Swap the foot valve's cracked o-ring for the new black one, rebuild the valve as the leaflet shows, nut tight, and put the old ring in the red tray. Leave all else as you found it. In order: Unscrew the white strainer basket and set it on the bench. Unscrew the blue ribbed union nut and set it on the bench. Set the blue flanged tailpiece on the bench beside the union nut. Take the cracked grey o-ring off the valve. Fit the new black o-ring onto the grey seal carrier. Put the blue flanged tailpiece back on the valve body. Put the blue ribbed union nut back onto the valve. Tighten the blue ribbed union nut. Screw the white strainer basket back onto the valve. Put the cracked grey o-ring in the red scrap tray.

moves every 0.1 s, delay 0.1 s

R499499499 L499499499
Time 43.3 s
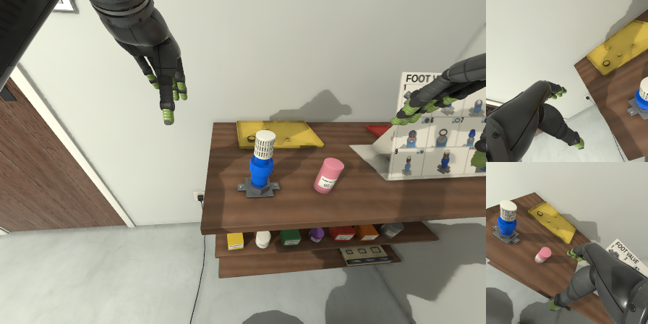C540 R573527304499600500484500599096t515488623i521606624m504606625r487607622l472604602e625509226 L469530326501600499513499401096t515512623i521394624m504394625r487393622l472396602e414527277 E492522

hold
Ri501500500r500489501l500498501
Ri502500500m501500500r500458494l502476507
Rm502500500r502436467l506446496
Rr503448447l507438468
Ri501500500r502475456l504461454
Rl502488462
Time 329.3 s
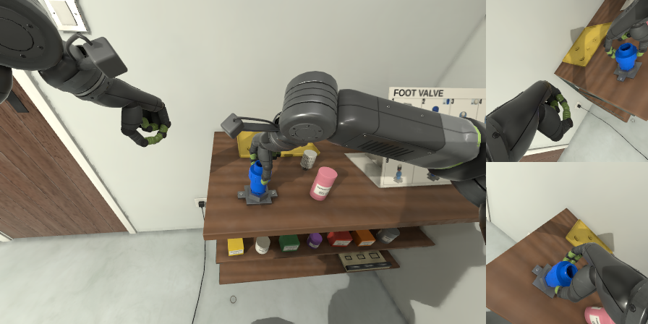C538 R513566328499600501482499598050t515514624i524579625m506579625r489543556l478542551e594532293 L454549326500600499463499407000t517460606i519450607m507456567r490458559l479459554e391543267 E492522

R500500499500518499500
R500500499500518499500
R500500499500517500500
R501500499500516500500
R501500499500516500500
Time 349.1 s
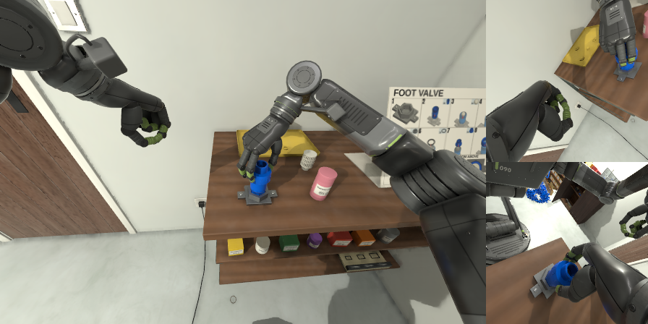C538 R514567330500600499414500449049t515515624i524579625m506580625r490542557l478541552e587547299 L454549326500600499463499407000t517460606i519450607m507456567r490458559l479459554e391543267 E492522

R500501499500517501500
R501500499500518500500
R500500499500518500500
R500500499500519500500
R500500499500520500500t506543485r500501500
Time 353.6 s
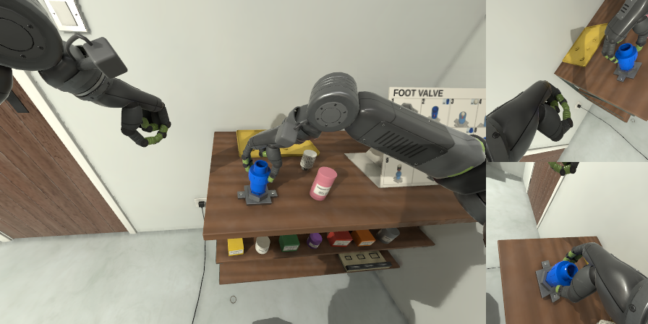C538 R513567328499600499423500563049t515515624i524579625m506579625r490543556l478541551e603542290 L454549326500600499463499407000t517460606i519450607m507456567r490458559l479459554e391543267 E492522

R500499499500500500500
hold
hold
hold
hold
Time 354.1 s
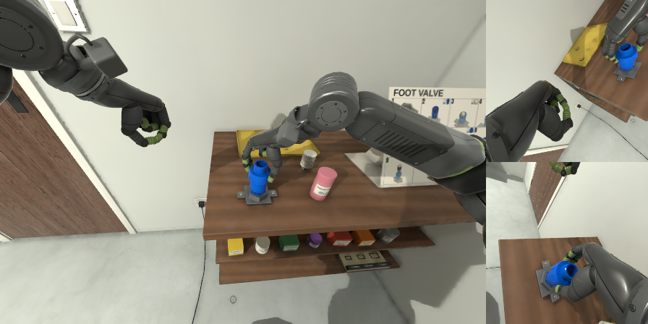C538 R513567328499600499422500562049t516515624i524579625m506579625r490543556l478541551e603542290 L454549326500600499463499407000t517460606i519450607m507456567r490458559l479459554e391543267 E492522

Rt507526494i498487498m500488497
Rt501502500i500499500m500499500
Rt500499500i500501500m500501500
Rt500499500i500502500m500501500
Rt501499500i500502500m500502500
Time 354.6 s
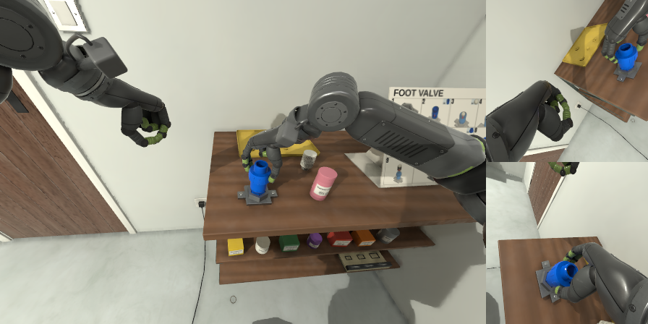C538 R513567328499600499422500563054t515512624i524581625m506581625r490543556l478541551e603542290 L454549326500600499463499407000t517460606i519450607m507456567r490458559l479459554e391543267 E492522

Rt501499500i500502500m500502500
Rt501491499i500507500m500508500r500499502l500499502
Ri500508500m500509500r500498506l500499503
Rt500495500i500505500m500505500r500499504l501497504
Ri499500500m501500500r500497504l501499505
Rt499502501i500498500m500498500r500498504
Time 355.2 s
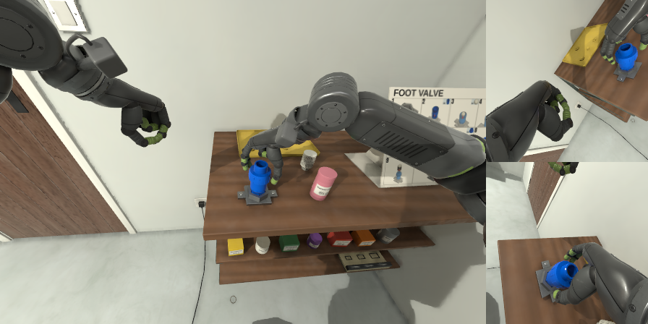C538 R513567328499600499423500563070t516504624i524589625m506589625r490541561l478539555e603542290 L454549326500600499463499407000t517460606i519450607m507456567r490458559l479459554e391543267 E492522

Ri500499500
Rm500499500l500500502
Rr500501502
hold
R500498499l500500501
R500492499
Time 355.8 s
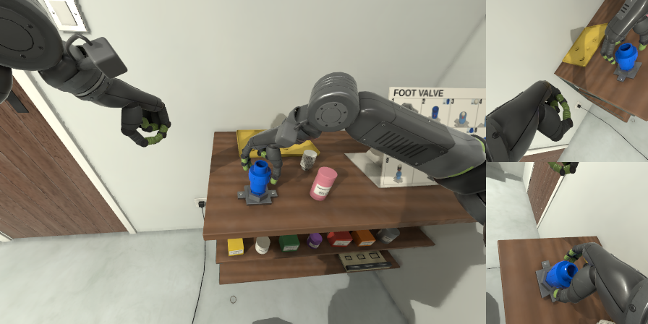C538 R513567328499600499423500563066t515506625i524587625m506587625r490540566l479539559e603542290 L454549326500600499463499407000t517460606i519450607m507456567r490458559l479459554e391543267 E492522

R500485499
R499479499
R499478499
R501478501
R504479504500501500500i500499500m500499500
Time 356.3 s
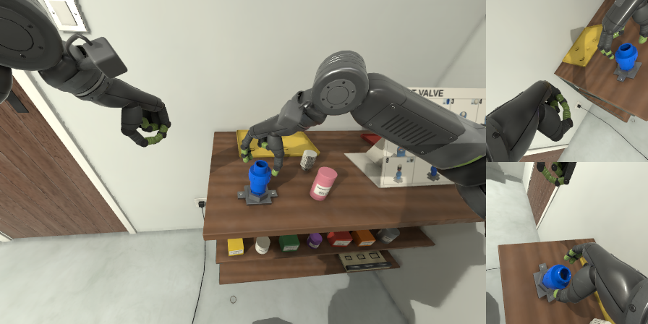C538 R513558328499600499423500563066t515506625i524587625m506587625r490540566l478539560e601538290 L454549326500600499463499407000t517460606i519450607m507456567r490458559l479459554e391543267 E492522

R509481512501504500500t500502500i500498500m500498500
R515484519501506500500t500500499i500499500m500499500
R521490522501506500500t500502500i500498500m500498500
R524495521500505500500t500508500i500495500m500495500r500500498l500500498
R526498520500504500500t500501500i500499500m500499500r500500501l501500500e508501495
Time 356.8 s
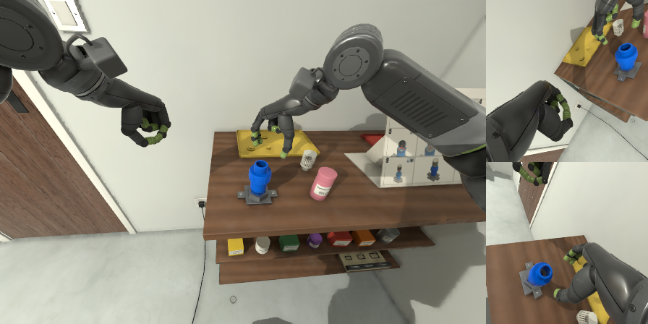C538 R521552337499600500428499569061t515509625i524585625m506585625r490540566l478539559e601537289 L454549326500600499463499407000t517460606i519450607m507456567r490458559l479459554e391543267 E492522

R526500520500504500500i500501500m500501500r500500501
R527501520501503500500r500500501l500500501
R528501519501503500500
R530502519
R530504519500502500500
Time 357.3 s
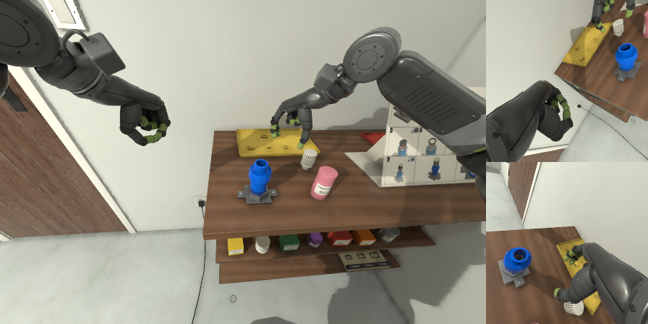C538 R535552348498600500432499573062t515508624i524585625m506585625r490540566l478539560e606538286 L454548326500600499463499407000t517460606i519450607m507456567r490458559l479459554e391543266 E492522

R529504517500503499500
R527503514
R525503513500502500500e505501496
R523504513500502500500
R521507512501503500500
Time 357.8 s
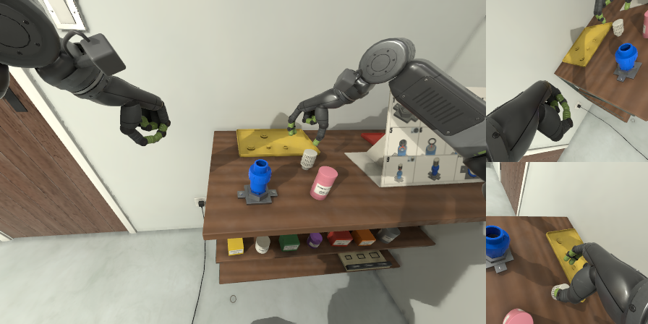C538 R548555356499600500435499576062t515508624i524585625m506585625r490540566l478539560e609540285 L454549326500600499463499407000t517460606i519450607m507456567r490458559l479459554e391543266 E492522

R518512509
R515515507500502500500
R513516505
R511516503500502500500
R509515502
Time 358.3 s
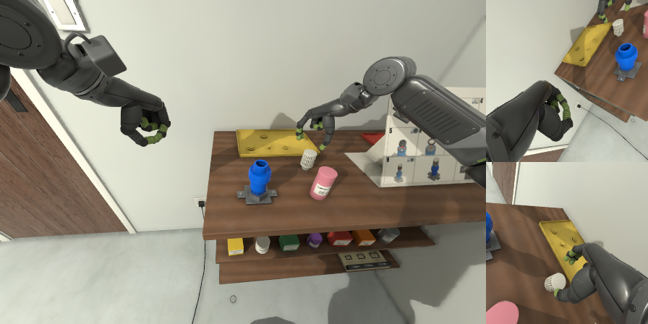C538 R556563360499600500437499578062t515508624i524585625m506585625r490540566l478539560e611544283 L454549326500600499463499407000t517460606i519450607m507456567r490458559l479459554e391543266 E492522

R506509501
hold
hold
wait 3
R498498499
hold
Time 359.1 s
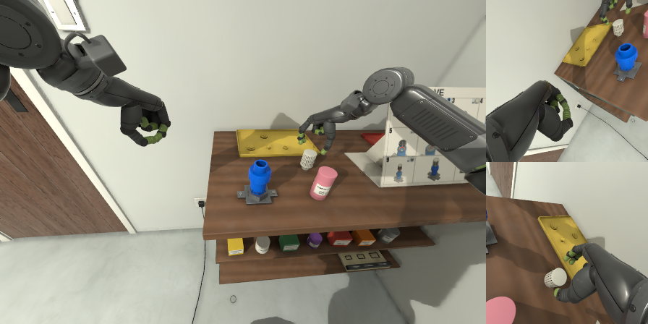C538 R557565361499600500438499578062t515508624i524585625m506585625r490540566l478539560e612545282 L454549326500600499463499407000t517460606i519450607m507456567r490458559l479459554e391543267 E492522

hold
hold
R499502499
R499505499
R500509499
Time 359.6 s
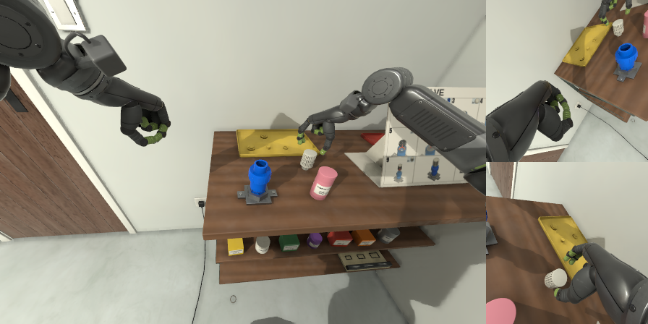C538 R557566361499600500438499578062t515508624i524585625m506585625r490540566l478539560e612546282 L454549326500600499463499407000t517460606i519450607m507456567r490458559l479459554e391543267 E492522

R500510500t500501500i500499500m500499500
R500511500
R500511499
R501512498
R501512499
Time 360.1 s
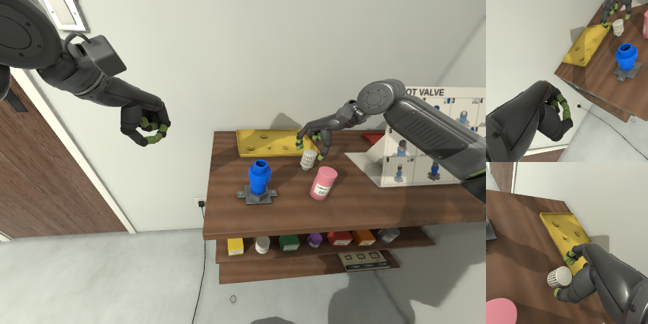C538 R557572361499600500438499578061t515509624i524585625m506585625r490540566l478539560e614549282 L454549326500600499463499407000t517460606i519450607m507456567r490458559l479459554e391543267 E492522

R500509499
R499507499
R499504499
hold
hold
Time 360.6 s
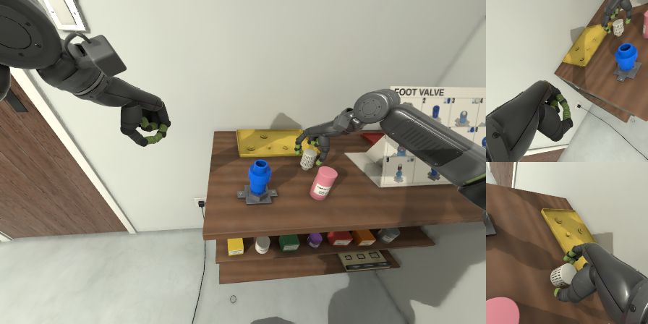C538 R557576361499600500438499578061t515509624i524585625m506585625r490540566l478539560e614550281 L454549326500600499463499407000t517460606i519450607m507456567r490458559l479459554e391543267 E492522

hold
Rt500505500i500495500m500495500
hold
Rt500505500i500495500m500495500
Rt500504500i500495500m500495500
Rt500504500i500495500m500495500
Rt500504500i500495500m500495500
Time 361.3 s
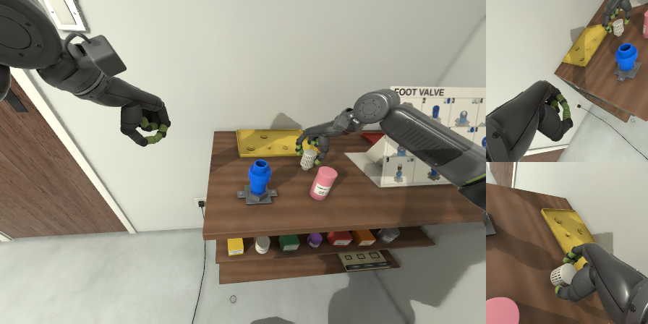C538 R557576361499600500438499578048t515515624i524578625m506578625r490540566l478539560e614550281 L454549326500600499463499407000t517460606i519450607m507456567r490458559l479459554e391543267 E492522

Rt500504500i500495500m500495500
Rt500504500i500495500m500495500
Rt500504500i500495500m500495500
Rt500499500i500495500m500495500
Rt500501500i500499500m500499500
